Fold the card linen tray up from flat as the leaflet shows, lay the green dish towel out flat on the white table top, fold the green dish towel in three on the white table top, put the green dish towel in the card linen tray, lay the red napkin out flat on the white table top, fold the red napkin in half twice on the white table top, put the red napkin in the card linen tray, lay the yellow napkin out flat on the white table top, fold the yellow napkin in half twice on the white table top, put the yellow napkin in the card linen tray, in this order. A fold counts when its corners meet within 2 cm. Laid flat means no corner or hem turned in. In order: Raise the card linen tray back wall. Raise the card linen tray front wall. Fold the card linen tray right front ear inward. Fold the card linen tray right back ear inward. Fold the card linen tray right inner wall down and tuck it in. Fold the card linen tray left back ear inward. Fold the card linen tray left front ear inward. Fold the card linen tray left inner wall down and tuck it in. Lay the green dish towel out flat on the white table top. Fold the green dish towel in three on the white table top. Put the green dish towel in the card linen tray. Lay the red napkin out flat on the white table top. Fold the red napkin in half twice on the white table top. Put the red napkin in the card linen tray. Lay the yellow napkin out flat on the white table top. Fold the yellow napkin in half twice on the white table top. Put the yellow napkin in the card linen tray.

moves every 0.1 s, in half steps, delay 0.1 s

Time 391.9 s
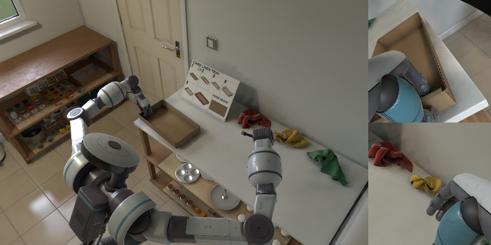C545 R588820511499600500563501578067t521514653i530602655m505602655e552782379 L407867645500600500427500569005t521456653i530432654m505430654e318816585

hold
R500500500
hold
Lt502491497i499505498m501503498
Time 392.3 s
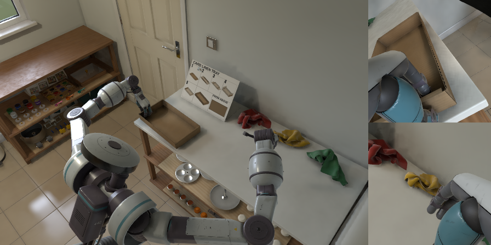C545 R590821510500600500565500576074t521511653i530605655m505605655e552782378 L407867645500600500427500568005t521456653i530432654m505430654e318816585

Lt501497499i500502499m500501499
Lt500501500i500499500m500499500
hold
Lt500501500i500499500m500499500
Li500499500m500499500
Lt500503500i500497500m500496500
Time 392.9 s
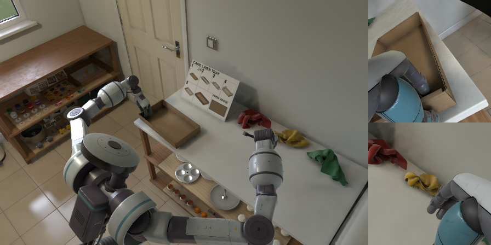C545 R590821510500600500565500576074t521511653i530605655m505605655e552782378 L408867645500600500427499568009t521459653i530430655m505428654e318816585

Lt501505500i500492500m500494500
Li500493500m500495500
Lt501502500
Li500497500m500498500
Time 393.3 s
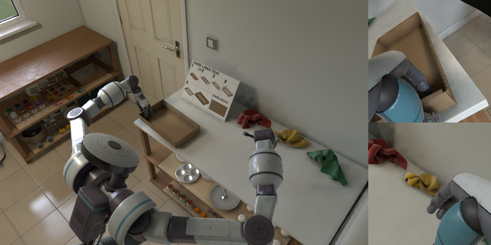C545 R590821510500600500565500576074t521511653i530605655m505605655e552782378 L408867645500600500427499568020t521463653i530423655m505422654e318816585

Lt500503500i500495500m500496500
Lt500507500i500492500m500492500
Lt500507500i500492500m500492500
hold
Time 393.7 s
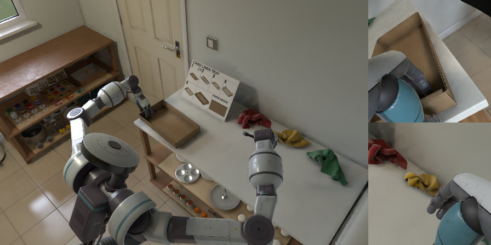C545 R590821510500600500565500576074t521511653i530605655m505605655e552782378 L408867645500600500427499568031t521468653i530417655m505417654e318816585

hold
hold
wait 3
L500494500t500502500i500499500m501499500
L502472502
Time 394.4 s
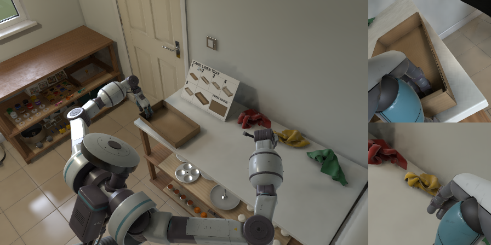C545 R590821510500600500565500576074t521511653i530605655m505605655e552782378 L408867645499600500427499568037t521470653i530413655m505413654e318816585

L504450501t500502500i500498500m500498500
L504438497t500502500
L501440496t500502500i500498500m500498500
L499444496
